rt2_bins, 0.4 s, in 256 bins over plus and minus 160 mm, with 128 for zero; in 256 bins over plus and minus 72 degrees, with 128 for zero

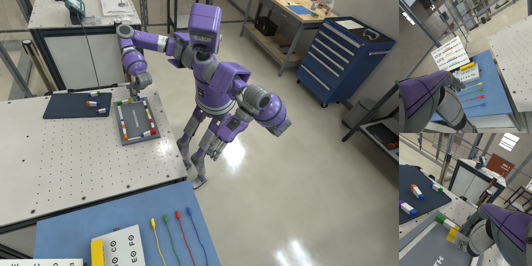R 357 -252 93, 13 -3 -99, -24 -97 0, 10, tips 15 34 124, 24 58 126, 7 59 125, -10 42 57. L 377 443 351, 0 0 -100, -100 0 0, 96, tips 15 12 123, 21 -106 124, 4 -106 125, -13 -107 122. Base. Camera 819 701 978, -50 -43 -75, -73 67 11

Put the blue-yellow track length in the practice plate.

0 128 128 128 128 128 128 255 128 128 128 128 128 128 128 128 128 128 128 128 128 128 128 128 128 128 0 128 128 128 128 128 128 128 128 128 128 128 128 127 136 116
